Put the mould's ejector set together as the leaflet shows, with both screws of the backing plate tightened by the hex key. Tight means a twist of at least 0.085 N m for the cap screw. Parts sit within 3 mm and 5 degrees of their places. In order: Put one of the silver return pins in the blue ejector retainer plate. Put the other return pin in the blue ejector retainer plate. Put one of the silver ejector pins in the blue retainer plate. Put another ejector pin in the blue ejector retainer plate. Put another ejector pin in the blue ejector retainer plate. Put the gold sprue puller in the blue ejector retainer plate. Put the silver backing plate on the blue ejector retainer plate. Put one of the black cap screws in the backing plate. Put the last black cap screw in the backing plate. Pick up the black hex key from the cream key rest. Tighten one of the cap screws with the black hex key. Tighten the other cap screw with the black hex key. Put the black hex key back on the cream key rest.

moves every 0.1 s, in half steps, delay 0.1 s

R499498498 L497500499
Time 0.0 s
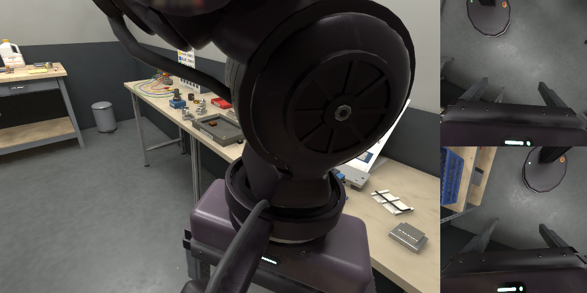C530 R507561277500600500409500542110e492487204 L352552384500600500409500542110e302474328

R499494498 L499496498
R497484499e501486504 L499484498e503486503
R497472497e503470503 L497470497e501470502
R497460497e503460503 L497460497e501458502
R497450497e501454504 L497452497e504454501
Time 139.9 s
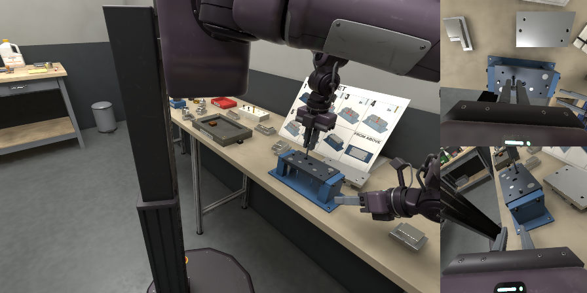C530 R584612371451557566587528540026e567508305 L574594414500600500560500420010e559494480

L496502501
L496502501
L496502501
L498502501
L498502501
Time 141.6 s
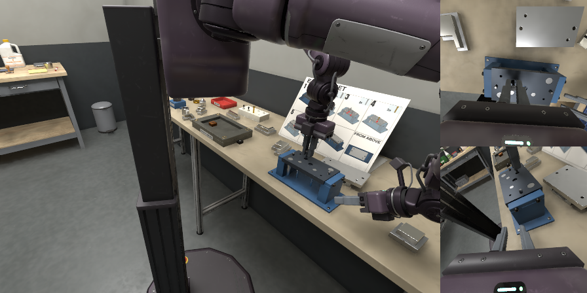C530 R584612371451557566587528540026e567508305 L574601414500600500560500420010e559498478

L498510501
L498506501
hold
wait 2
L498500501500500500515
hold
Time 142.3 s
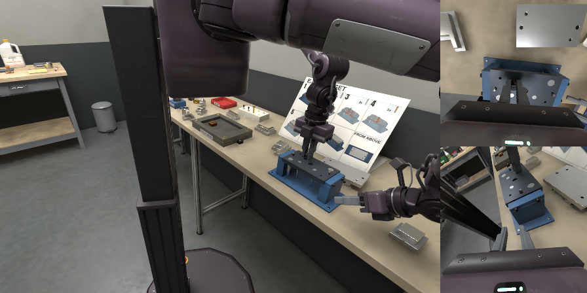C530 R584612371451557566587528540026e567508305 L574603414500600500560500420010e559499478

hold
L498498501
hold
hold
hold
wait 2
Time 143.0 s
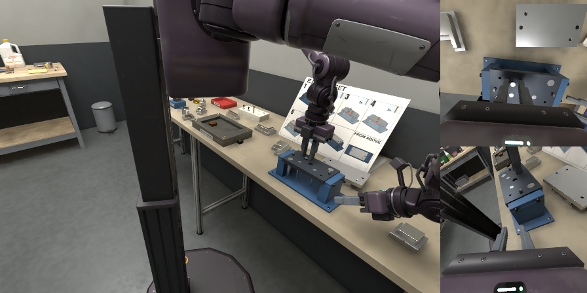C530 R584612371451557566587528541026e567508305 L574603414500600500560500420025e559499477

hold
hold
hold
L497492503
L497484503
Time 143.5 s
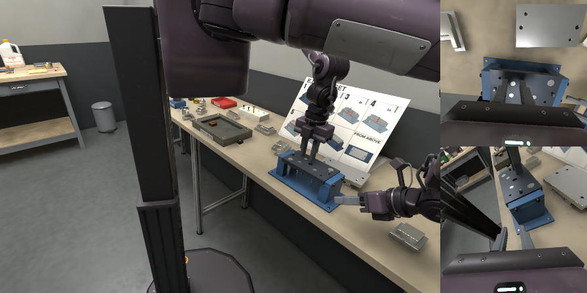C530 R584612371451557566587528540026e567508305 L574603414500600500560500420025e559499477

L497472503
L496464506499498498500
L494464519499494498500
L489470536500488500500
L487484560500482500500
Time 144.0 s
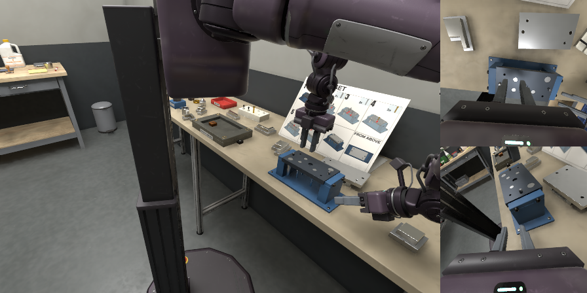C530 R584612371451557566587528541026e567508305 L574595417501600500562499422025e558496481

L486498579500476500500
L482506591501470502500e460496572
L478506595501468502503e452494574
L478502595500468500500e443496578
L479502597500470500500e437496573
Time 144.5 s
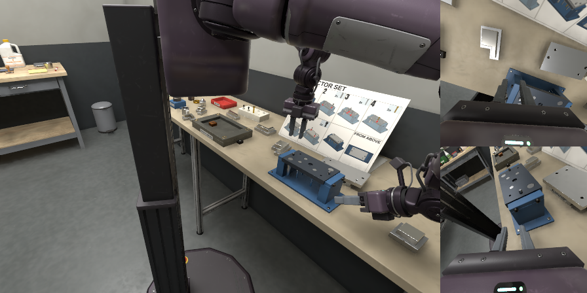C530 R584612371451557566587528540026e567508305 L569595439500600500580500441025e548494500

L480500598500470500500
L481502602500468500500
L481504602500468500500
L480504600500468500500
L480504600502468499500
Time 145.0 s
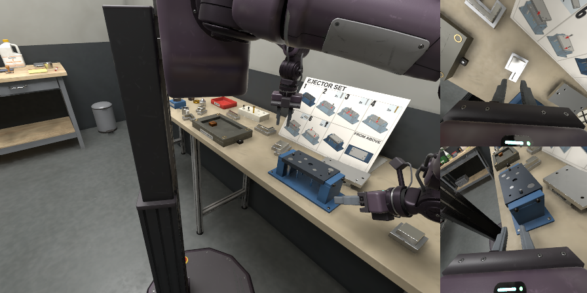C530 R584612371451557566587528540026e567508305 L564596467500600499595499467028e527493519

L482502598502470499500e430496529
L482500598500468500500e430494525
L480500598500468500500
L478504599501468502500
L480504598501468502500
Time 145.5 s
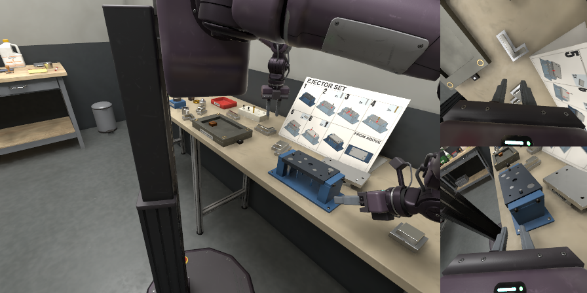C530 R584612371451557566587528540026e567508305 L559597495500600499600500498028e504493528

L478506599502468499500
L477506597502470499500
L478504595500470500500
L482502593500468500500
L485502595502468499500
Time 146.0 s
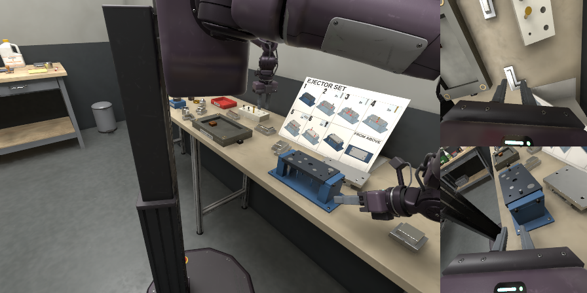C530 R584612371451557566587528540026e567508305 L554599522500600499596500528028e489494529

L485502596502468499500
L483502591500470500500
L485502582500474500500
L486502569502478499500
L489504553502484499500
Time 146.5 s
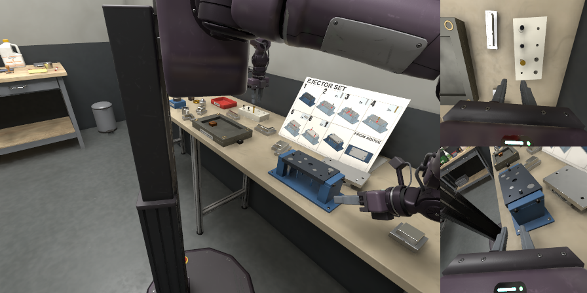C530 R584612372451557566587528540026e567508305 L550600547500600499585500553028e487495529

L493510539500490500500
L495518527500494500500
L496518518502496499500
L498512511
L498508505e520496502
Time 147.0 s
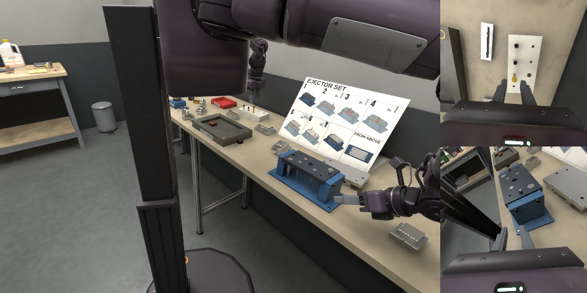C530 R584612371451557566587528540026e567508305 L549604557500600500580500560028e490496529

L498506501
hold
hold
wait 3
L499496496
L498496494
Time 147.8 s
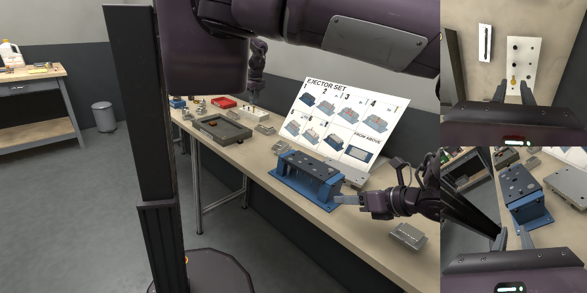C530 R584612371451557566587528540026e567508306 L549605558501600500580500560028e492495529

hold
L499498496
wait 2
L499502496
L499506496
L499512496
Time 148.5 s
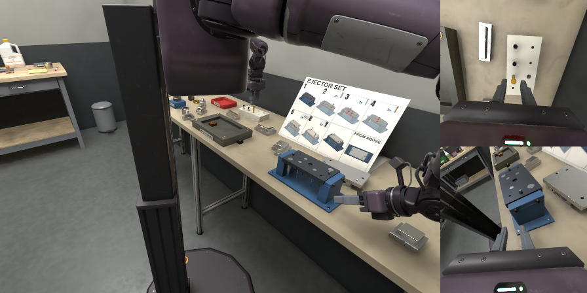C530 R584612371451557566587528540026e567508306 L549606557501600500580500560028e492495529

L501516496
L499518496
L499516498
L497514499
L497512499
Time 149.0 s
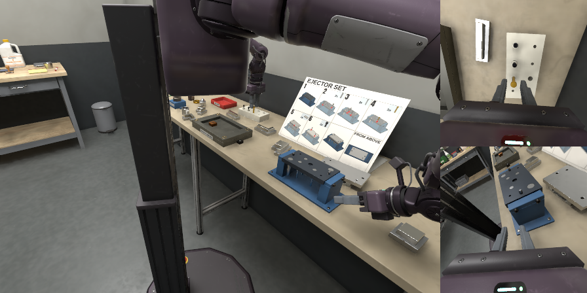C530 R584612371451557566587528540026e567508306 L549611557500600500580500560028e495496529

L497508497
L499504496
L499500496500500500500
L499498498
L499498498
